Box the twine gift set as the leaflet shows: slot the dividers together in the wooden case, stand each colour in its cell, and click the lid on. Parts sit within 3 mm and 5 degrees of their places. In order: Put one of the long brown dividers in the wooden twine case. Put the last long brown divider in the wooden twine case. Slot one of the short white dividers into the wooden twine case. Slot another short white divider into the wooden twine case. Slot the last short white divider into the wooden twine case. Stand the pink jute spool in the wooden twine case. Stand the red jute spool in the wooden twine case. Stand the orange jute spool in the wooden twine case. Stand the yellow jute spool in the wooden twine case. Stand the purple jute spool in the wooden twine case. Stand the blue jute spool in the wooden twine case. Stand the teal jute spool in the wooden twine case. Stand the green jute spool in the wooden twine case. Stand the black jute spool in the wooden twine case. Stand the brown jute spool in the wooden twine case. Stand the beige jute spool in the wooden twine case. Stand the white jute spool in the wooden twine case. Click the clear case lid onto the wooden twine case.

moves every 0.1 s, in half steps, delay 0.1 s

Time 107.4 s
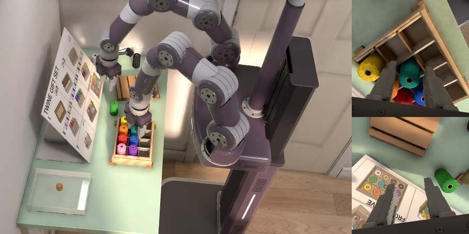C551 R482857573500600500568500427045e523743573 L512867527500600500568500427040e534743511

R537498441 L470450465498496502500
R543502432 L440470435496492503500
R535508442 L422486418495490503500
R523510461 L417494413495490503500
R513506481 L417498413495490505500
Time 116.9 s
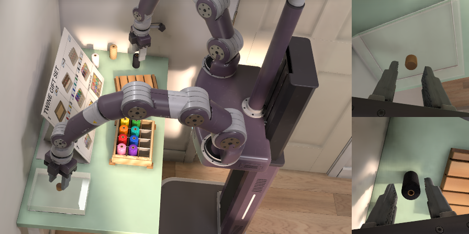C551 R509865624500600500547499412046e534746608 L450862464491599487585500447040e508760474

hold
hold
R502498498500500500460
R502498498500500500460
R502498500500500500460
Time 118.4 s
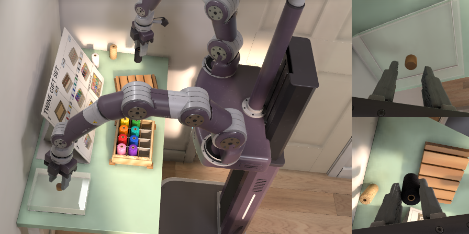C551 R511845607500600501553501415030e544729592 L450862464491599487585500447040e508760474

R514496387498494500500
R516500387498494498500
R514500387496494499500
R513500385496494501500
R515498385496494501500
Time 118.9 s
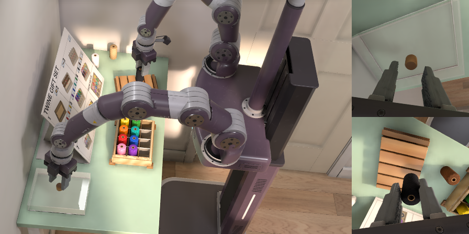C551 R515845579500600502557501418030e545726576 L450862464491599487585500447040e508760474

R515498385496492501500
R516500387496492499500
R516500387496494499500
R514500387496494499500
R516500387496494499500
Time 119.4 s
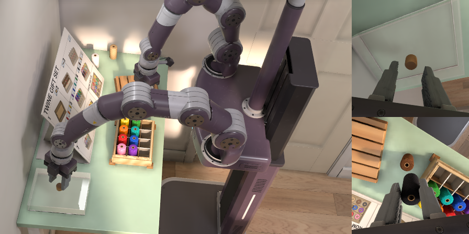C551 R518845550500600501562501421030e547726560 L450862464491599487585500447040e508760474

R515500385498494500500
R516500387498494500500
R516500387496494499500
R516500387496494499500
R515504395498494498500
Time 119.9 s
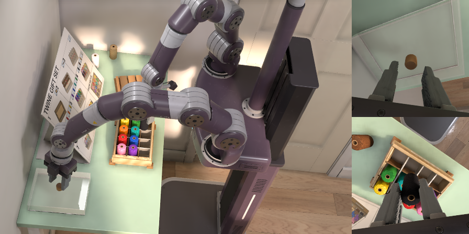C551 R521845521500600501566501425030e549729544 L450862464491599487585500447040e508760474

R513508405498494498500
R509514435
R505518464496496501500
R503514487
hold
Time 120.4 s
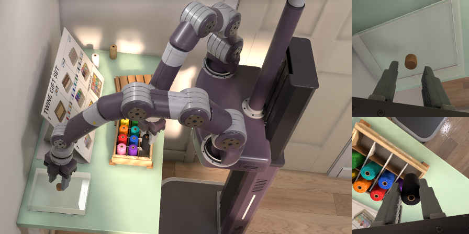C551 R523848507500600500568500427030e549734535 L450862464491599487585500447040e508760474

R504500501500500500500
R502498502
hold
hold
hold
hold
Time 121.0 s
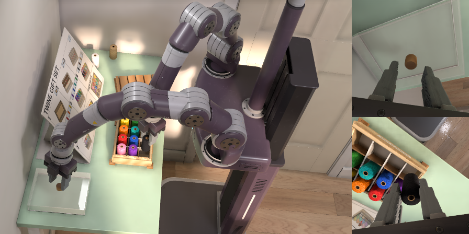C551 R523849507500600500568500427030e549734535 L450862464491599487585500447040e508760474

R503498504
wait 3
R501510504
R499524504
R499544504
R498558502
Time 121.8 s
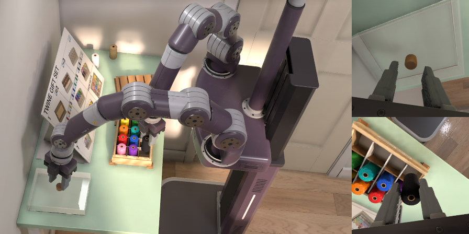C551 R523851507500600500568500427030e548735534 L450862464491599487585500447040e508760474

R500560502
R502550502
R502534502
R505522503500500500515
R502508502500500500513
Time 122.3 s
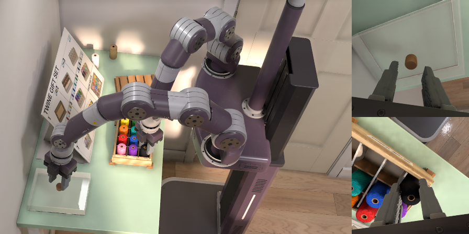C551 R522864507500600500568500427030e543745529 L450862464491599487585500447040e508760474

hold
hold
hold
hold
R502476502
R501454506498500500505
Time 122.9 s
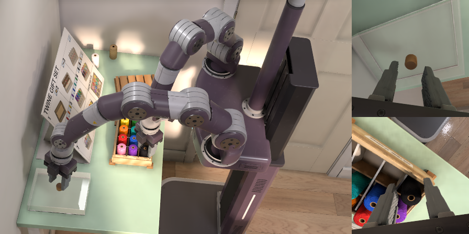C551 R523865507500600501568500427043e542746529 L450862464491599487585500447040e508760474

R501442524
R502448551500500500500
R501468577
R499492598
R500504610
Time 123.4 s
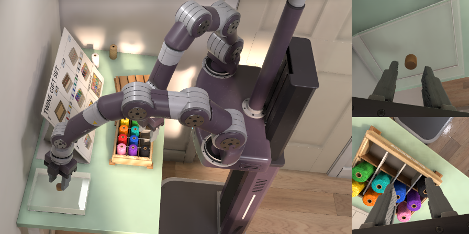C551 R522855521500600499569499427048e545735541 L450862464491599487585500447040e508760474

R500506612502500500503
R500506612
R502506612502500502494
R501508608
R502510602
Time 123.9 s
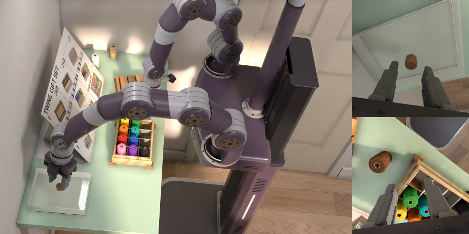C551 R522857549500600499569499427045e541733557 L450862464491599487585500447040e508760474

R501512577e474506544 Le500504500
R501514553504502499500
R501510526
R502504510
hold
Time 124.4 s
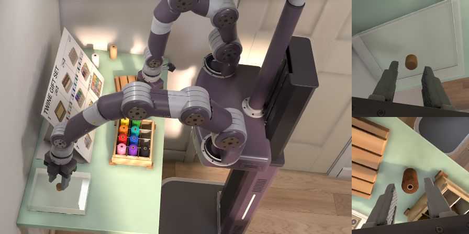C551 R522859561501600500568500427045e537734564 L450862464491599487585500447040e508760474

R502498502
R500500502
R500516502
R500530502
R502536502
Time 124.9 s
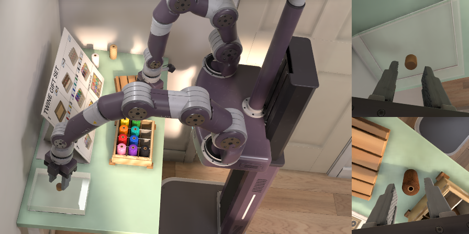C551 R522862561501600500568500427045e534737564 L450862464491599487585500447040e508760474

R502532502e487530498 Le500500500
R502518500e496520499
R502504500e500508500
Re498500500
R502500502500500500460
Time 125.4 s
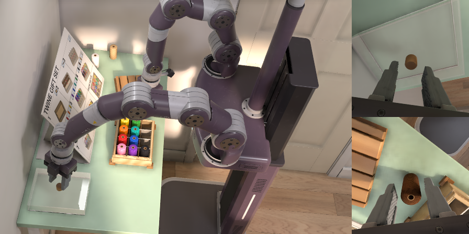C551 R522867561500600500568500427045e533741563 L450862464491599487585500447040e508760474

R502500502500500500460
R502500502500500500470
hold
R502496500
R502478500
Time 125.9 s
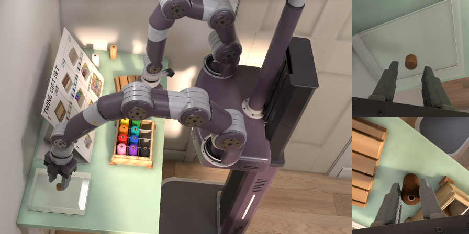C551 R522867561501600500568500427030e532741563 L450862464491599487585500447040e508760474

R502456498
R502430489
R503416473
R502422449
R503438426
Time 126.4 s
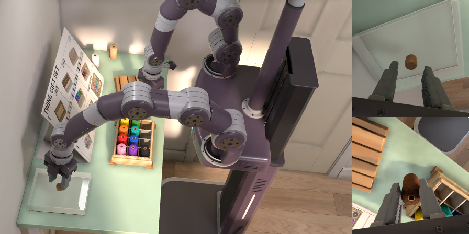C551 R522852557500600501568501427030e542730563 L450862464492599487585500447040e508760474

R504462407498498500500
R506482399
R507494394
R507500394
R507504403
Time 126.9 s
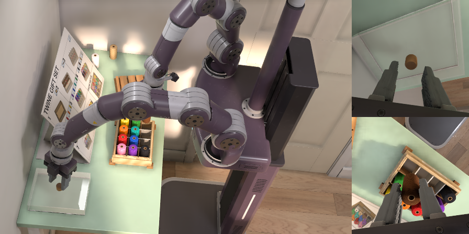C551 R523845531499600501568502427030e550727549 L450862464491599487585500447040e508760474

R506506417
R505512442
R504516469498500498500
R502512487
hold
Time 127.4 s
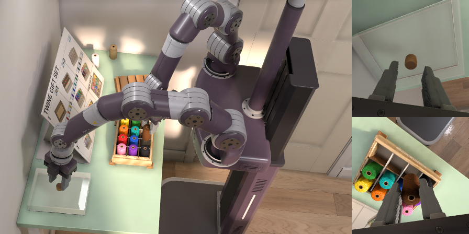C551 R523848518500600501568500427030e549731542 L450862464491599487585500447040e508760474

R502500502
hold
R502500502
R502510502
R502524502
R502542502
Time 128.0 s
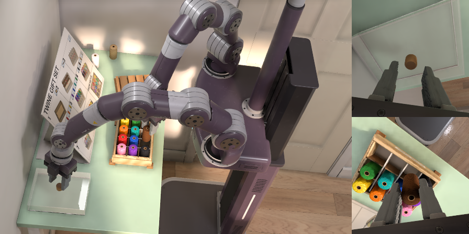C551 R523850518500600501568500427030e548733540 L450862464491599487585500447040e508760474

R502556500
R502560502
R502550502
R502534502
R502522502498500500514
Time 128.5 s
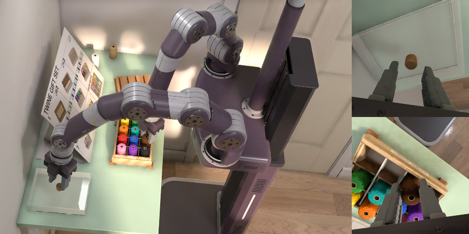C551 R523864518501600501568500427030e542742535 L450862464491599487585500447040e508760474

hold
hold
hold
hold
hold
R502476502
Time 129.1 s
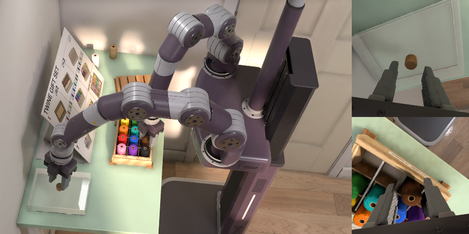C551 R523866518501600500568500427044e541743534 L450862464491599487585500447040e508760474

R501456504500502502505
R495456515500512502500
R491468535498526502497
R479480566498534502500
R471490590500536502500
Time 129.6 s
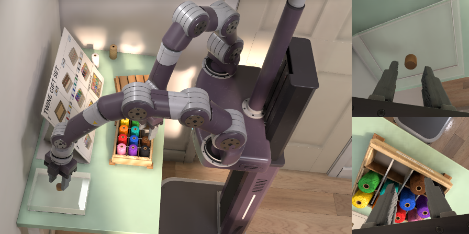C551 R522857522499600499559500419046e544737539 L450862464491599487585500447040e508760474

R467496599501538504500
R469498598499540504500
R470498596499540504500
R470498596501540504500
R470500596501542506500
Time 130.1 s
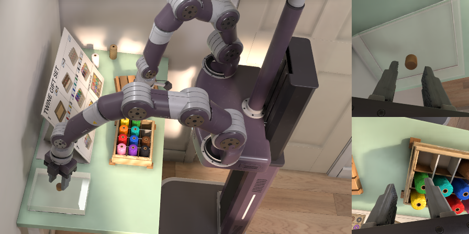C551 R513857546496600498528500404046e539734554 L450862464491599487585500447040e508760474

R470500596501542506500
R468498596501542504500
R468498596501540504500
R468498596503540504500
R468498596503542504500
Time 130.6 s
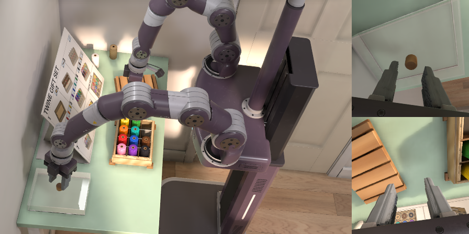C551 R504857572492600500488499401046e535735573 L450862464491599487585500447040e508760474

R468498596503542505500
R470498596505540505500
R470498596505540503500
R470498596505542503500
R470498596505542503500
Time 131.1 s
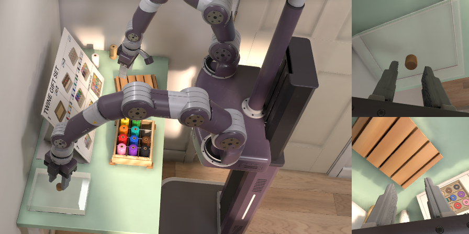C551 R496857596491599505453500412046e533738586 L450862464491599487585500447040e508760474

R471498598505540505500
R471498598505540505500
R471500598503540504500
R469502600503538504500
R469504600505538503500
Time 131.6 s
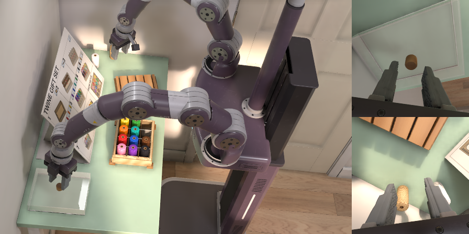C551 R489857619491599510428500431046e531742596 L450862464491599487585500447040e508760474

R475508579505538503500
R486512552505536503500
R493510524505522503500
hold
R500498500500502502500
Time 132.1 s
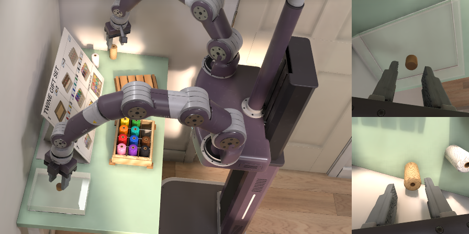C551 R484859633492599515412500453046e528750604 L450862464491599487585500447040e508760474

hold
hold
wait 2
R502498498
R501498496
hold
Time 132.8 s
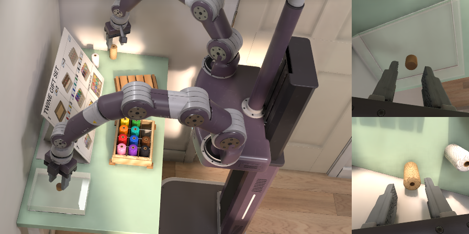C551 R484859633492599515412500453046e528750603 L450862464491599487585500447040e508760474

hold
hold
R501514496
R501530494
R499536496
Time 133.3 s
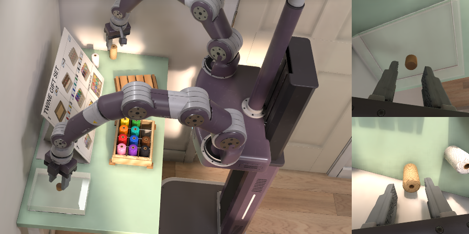C551 R484862632492599515412500453046e527752604 L450862464491599487585500447040e508760474

R500530498
R502518498
hold
hold
R502496500500500500460
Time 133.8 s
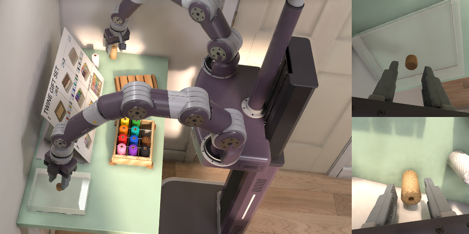C551 R483867632492599515412500453046e525755604 L450862464491599487585500447040e508760474

R502498500500500500460
R502498500500500500460
R502498500500500500490
R502494500500498500490
R502474500500494500490
R504448497502490500500
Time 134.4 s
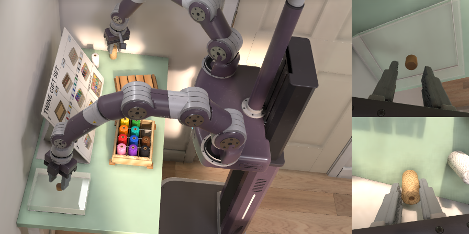C551 R483866632492599515412500452030e525755604 L450862464491599487585500447040e508760474

R506430489502478500500
R508426478500466500500
R512434467500460500500
R516446456500460498500
R523460440500460498500
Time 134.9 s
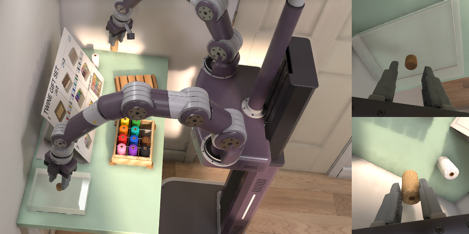C551 R485850627488598513427500432030e532742600 L450862464492599487585500447040e508760474

R526470427500460498500
R532484416498460498500
R535492409498458498500
R538498405498458500500
R537498403500458500500
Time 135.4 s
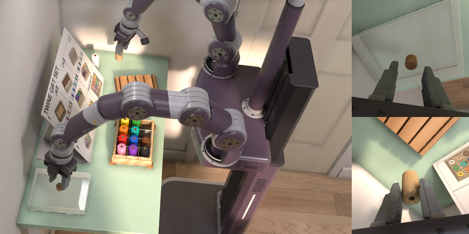C551 R493845608485598508456501410030e539733590 L450862464492599487585500447040e508760474

R537500403500460498500
R537500403498460498500
R537498403498458498500
R537498403498458500500
R539498400498458500500
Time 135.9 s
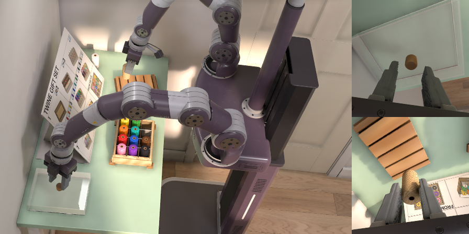C551 R502845583483598503491501400030e544728579 L450862464492599487585500447040e508760474

R539500400498458498500
R539498400498458498500
R539498402498460498500
R539498402498460500500
R539498400498460500500
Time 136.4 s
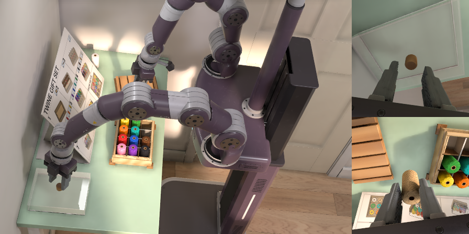C551 R512845557483598496530501405030e550725565 L450862464491599487585500447040e508760474

R541498398498460498500
R542498394498462498500
R541502398498464498500
R537506409498464498500
R528510437498468500500
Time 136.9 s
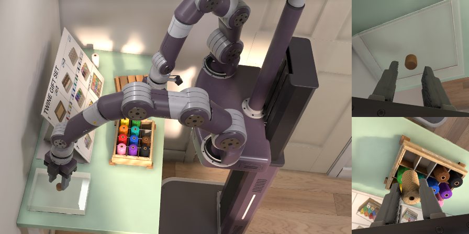C551 R521846534486599491557501418030e553726556 L450862464491599487585500447040e508760474

R518514466500474500500
R507510486500486500500
hold
hold
hold
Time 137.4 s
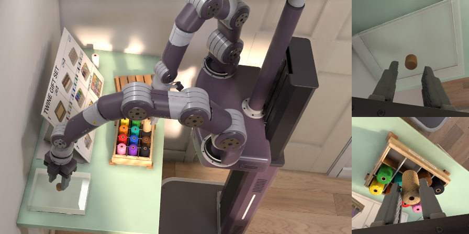C551 R524848528487599489569501427030e553728551 L450862464491599487585500447040e508760474

hold
hold
R502498502
R503498504
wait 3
R502510500
R500526498
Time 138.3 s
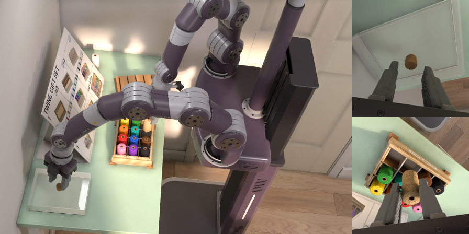C551 R524848528487599489569501427030e553729551 L450862464491599487585500447040e508760474

R500544498
R500556500
R502560502
R504556501
R502538502
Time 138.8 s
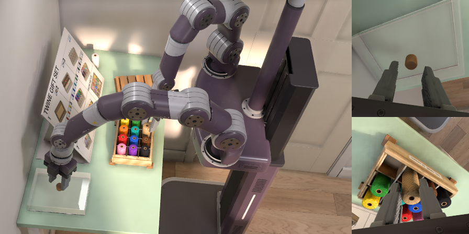C551 R523862528488599489568500427030e549741548 L450862464491599487585500447040e508760474

R502522502498498500515
R502508502500500500513
R502502502500500500500
hold
hold
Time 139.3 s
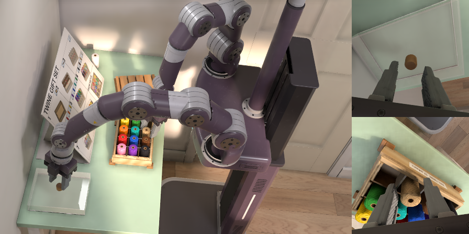C551 R524866528488599489569500427043e550744548 L450862464491599487585500447040e508760474

hold
R502474500
R499450504500502500505e496452501 Le500504500
R485450527502504500500
R468466553502510498500
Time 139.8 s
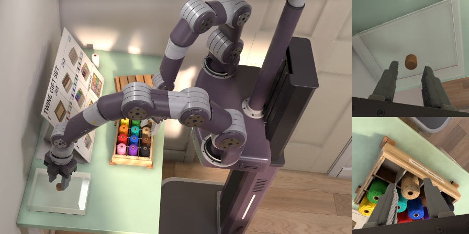C551 R523860528487599488568500427048e549737550 L450862464492599487585500447040e508760474

R453484581503514495497
R444492597503516495500
R440500606504516497500
R440500606505516497500
R442502606505516497500
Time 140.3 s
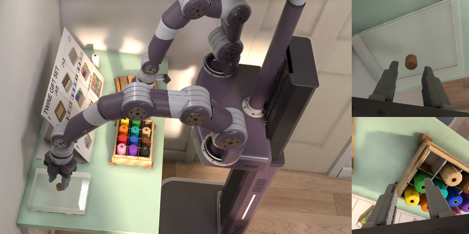C551 R509856550490599491559498419045e543737564 L450862464491599487585500447040e508760474

R440502606505516497500
R440500606505518497500
R440500606507518496500
R442500606505518497500
R442500606505516495500
